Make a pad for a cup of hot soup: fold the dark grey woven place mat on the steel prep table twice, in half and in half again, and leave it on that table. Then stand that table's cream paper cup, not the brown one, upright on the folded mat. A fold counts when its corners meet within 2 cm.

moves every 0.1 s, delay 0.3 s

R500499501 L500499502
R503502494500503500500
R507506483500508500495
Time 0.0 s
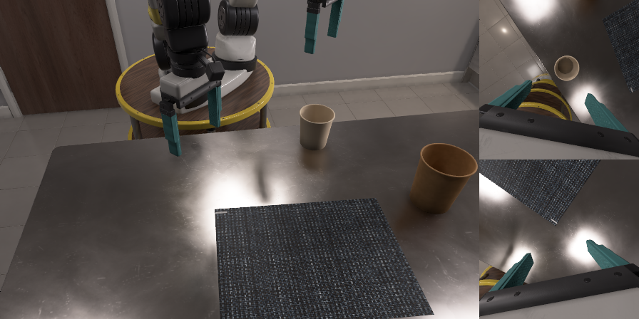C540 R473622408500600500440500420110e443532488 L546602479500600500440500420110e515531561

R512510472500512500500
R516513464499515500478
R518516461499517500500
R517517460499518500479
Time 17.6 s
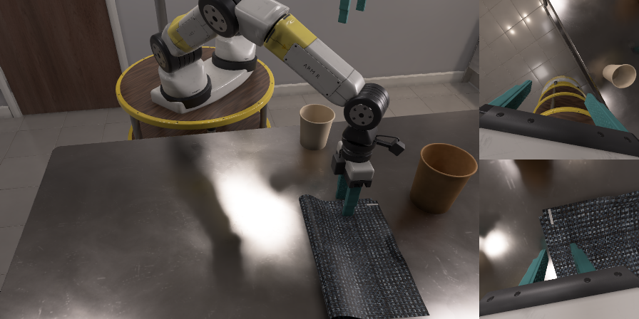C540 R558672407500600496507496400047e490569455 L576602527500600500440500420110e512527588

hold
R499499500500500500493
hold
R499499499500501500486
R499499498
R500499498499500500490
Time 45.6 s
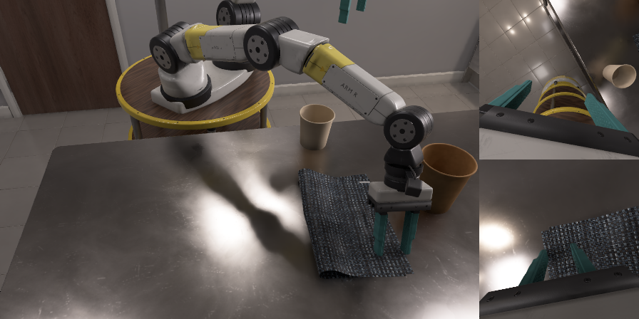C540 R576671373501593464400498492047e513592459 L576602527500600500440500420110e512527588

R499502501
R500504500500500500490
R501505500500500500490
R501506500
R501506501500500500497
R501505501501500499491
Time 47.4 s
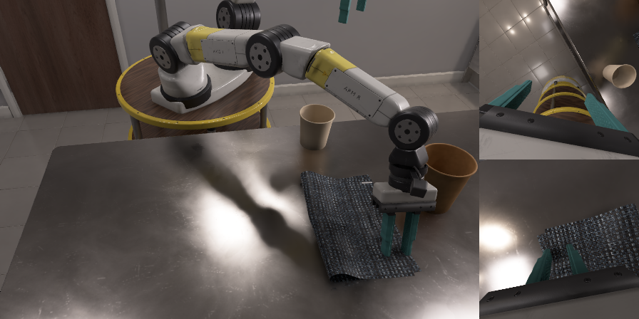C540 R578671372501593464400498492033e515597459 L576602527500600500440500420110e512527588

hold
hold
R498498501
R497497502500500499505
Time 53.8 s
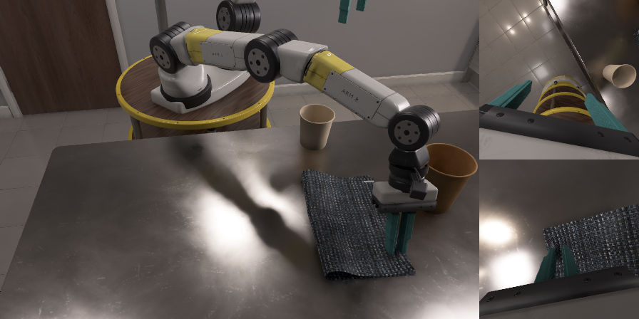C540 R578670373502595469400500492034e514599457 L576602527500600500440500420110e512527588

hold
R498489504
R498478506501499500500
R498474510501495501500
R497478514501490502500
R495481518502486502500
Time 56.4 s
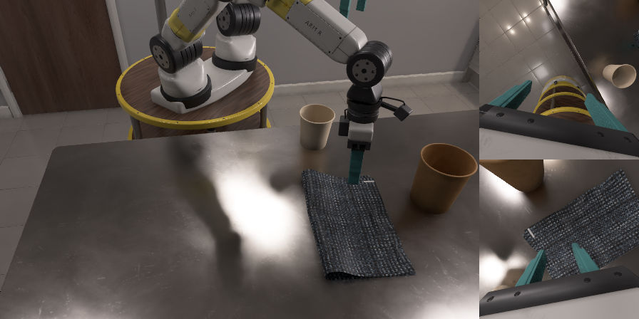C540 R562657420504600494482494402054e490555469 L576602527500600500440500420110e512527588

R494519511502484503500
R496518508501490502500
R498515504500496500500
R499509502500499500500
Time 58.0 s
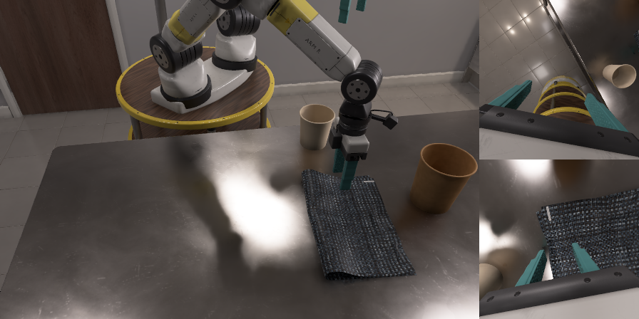C540 R559669426500600498508498400054e491558466 L576602527500600500440500420110e512527588

R499504501
R499505500
R500505500
R499505501
R499504501
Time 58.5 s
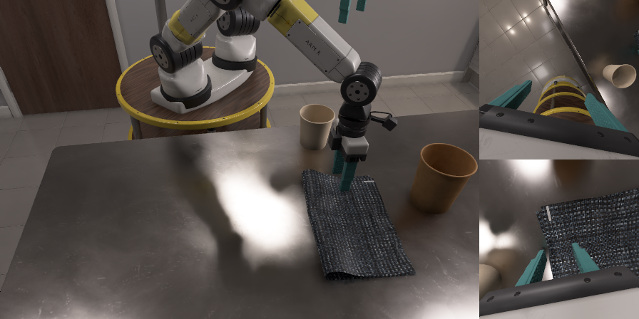C540 R559670426500600498508498400054e491559465 L576602527500600500440500420110e512527588

R499505501
R499499501
hold
hold
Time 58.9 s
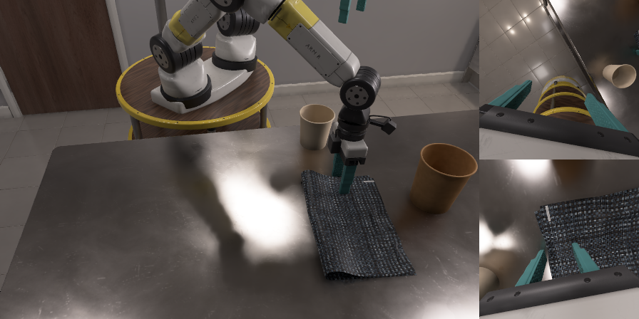C540 R559672426500600497508497400054e492560465 L576602527500600500440500420110e512527588

hold
hold
hold
R500500500500500500494
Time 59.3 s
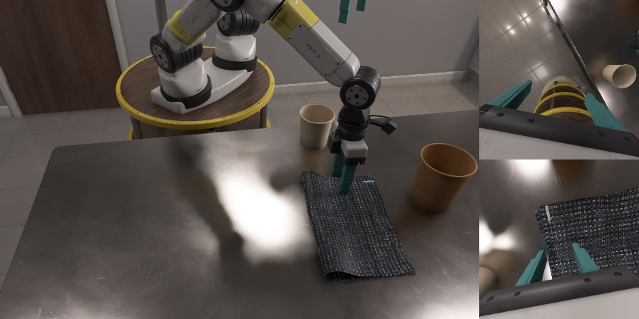C540 R559672426500600498508497400054e492560465 L576602527500600500440500420110e512527588

R500501500
R499502499500500500488
R499502498
R499502497500500500482
R499503498
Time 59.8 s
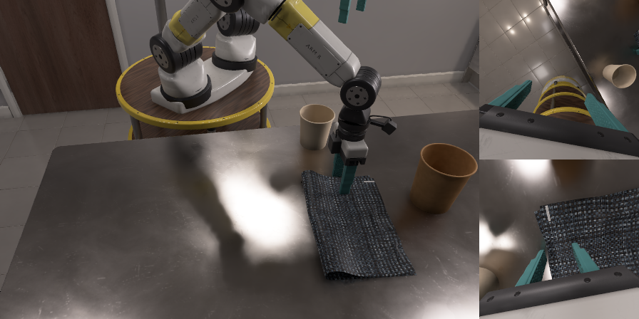C540 R559672426500600497508497400054e492560465 L576602527500600500440500420110e512527588

R499503498500500500492
R499503497
R499503497500500500495
R499504496499500500500
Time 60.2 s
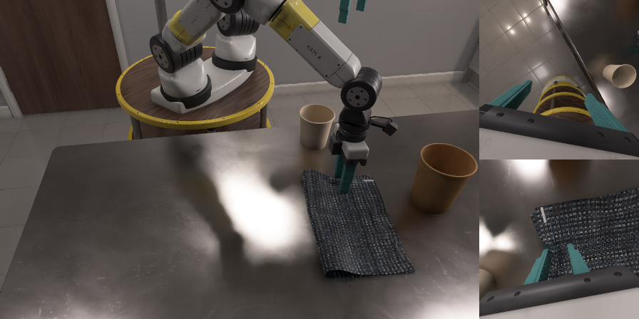C540 R560672424500600497508497400028e492561464 L576602527500600500440500420110e512527588

R498504496499500500490
R498503497499500500490
R498503497499500500497
R499503496
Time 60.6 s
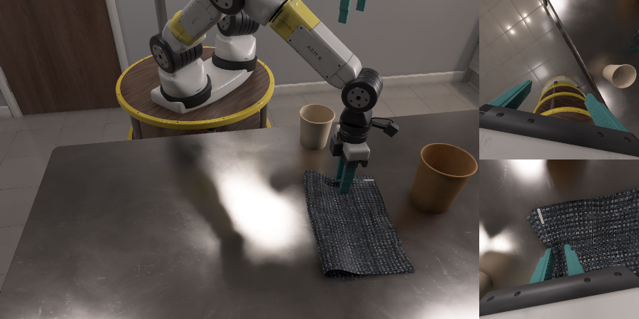C540 R560672422501600495508495400015e493561464 L576602527500600500440500420110e512527588

R499503496499500500493
R499503496499500500493
R498503497499500500494
R498503497500500500495
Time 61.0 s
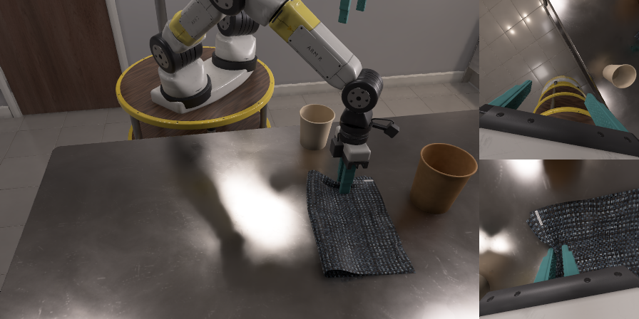C540 R560672421501600494508494401012e493561464 L576602527500600500440500420110e512527588

hold
R499503499
hold
hold
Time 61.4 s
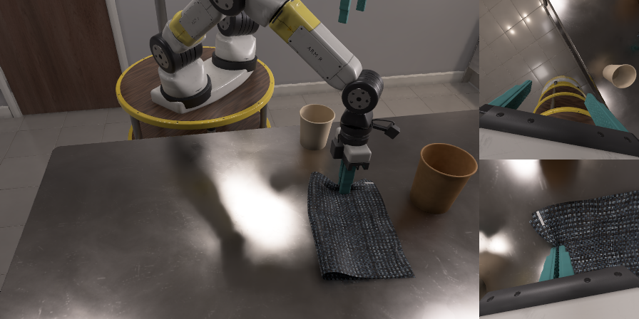C540 R560672420501600494508494401004e493562464 L576602527500600500440500420110e512527588

hold
R499492500
R499484498
R499474493499500500490
R500468488
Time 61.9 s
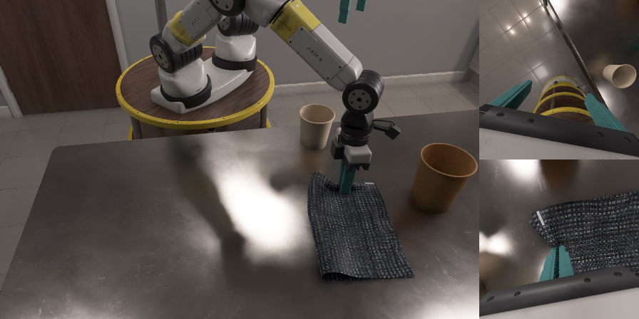C540 R560671419501600494508494401004e493561464 L576602527500600500440500420110e512527588

R501465481499500499500
R502466473497500497500
R502471467496500496500
R503477463496500495500
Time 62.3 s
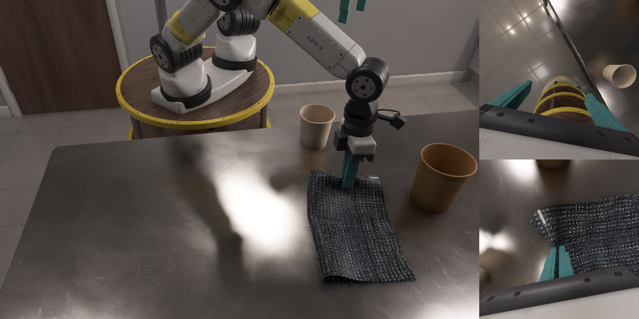C540 R560660415501600493508493401004e490559465 L576602527500600500440500420110e512527588

R503485459496500495500
R503492456496500496500
R503501456496500496500
R503509458496500496500
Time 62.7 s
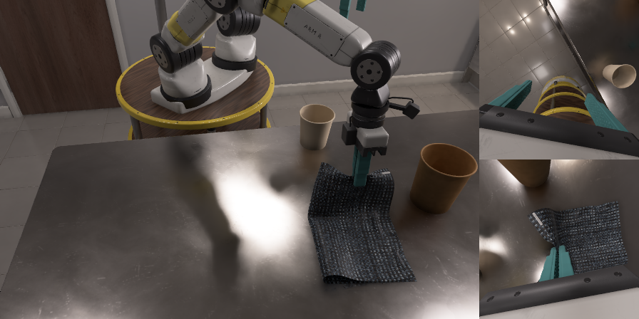C540 R562649400507599488508487401004e489562461 L576602527500600500440500420110e512527588

R503516463496500497500
R502521469
R501521478
R500518486499500499500
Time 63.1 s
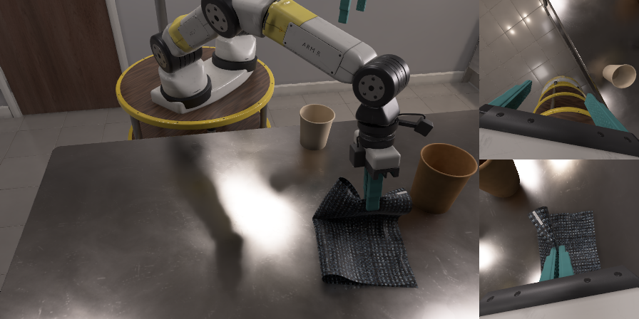C540 R564651381512598484507483402004e493575453 L576602527500600500440500420110e512527588

R500510494
hold
hold
hold
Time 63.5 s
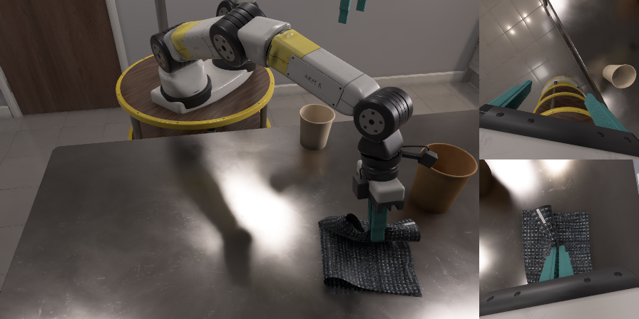C540 R564660372513598482507481402004e495584449 L576602527500600500440500420110e512527588

hold
hold
hold
hold
R499500497499503499500
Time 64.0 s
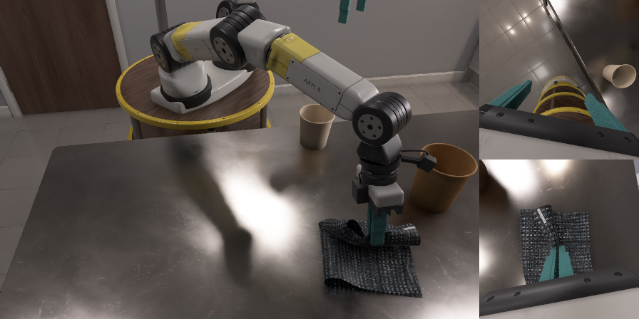C540 R565660372514597482507481402004e495584449 L576602527500600500440500420110e512527588

R498502491499506497500
R497506488498508496500
R497509488498509495500
R498511490498509495500
R499512492498508496500
R499511495498505498500
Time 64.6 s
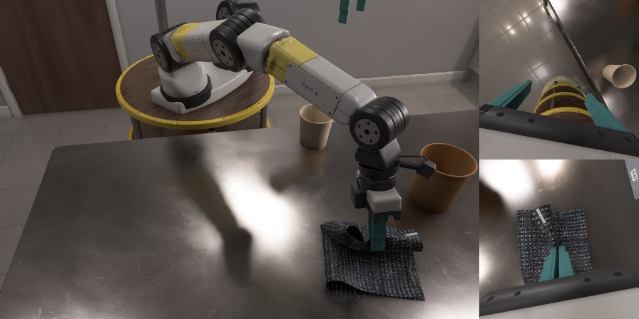C540 R564662367516596479497479402004e495586447 L576602527500600500440500420110e512527588

R499508497
R499504500
hold
hold
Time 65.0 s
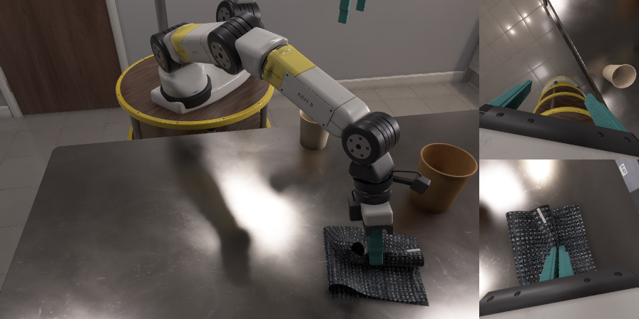C540 R564667364518595475487478403004e494587447 L576602527500600500440500420110e512527588

R499499501
hold
R500499498499500499500
R501498495498501498500
R501498493497501497500
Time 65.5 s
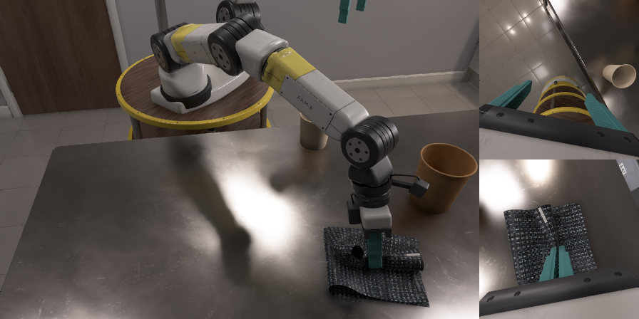C540 R564668364518595475487477404004e494587446 L576602527500600500440500420110e512527588

R502498492496501496500
R502498492496501497500
R502498494497501498500
hold
